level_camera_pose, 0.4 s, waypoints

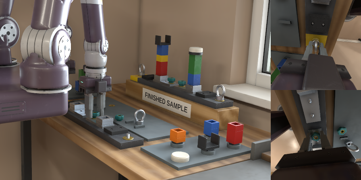R -118 401 1421, 0 100 1, 82 0 57, 31. L -264 389 1644, 0 100 0, -88 0 -47, 24. Base. Camera 448, 1 22 98, 100 -4 0
R470600605500600501582500557031 L434597661500600500412500453024 B500500500

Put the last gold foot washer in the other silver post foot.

R470600605500600500594500467000 L437589660500600500416500445040
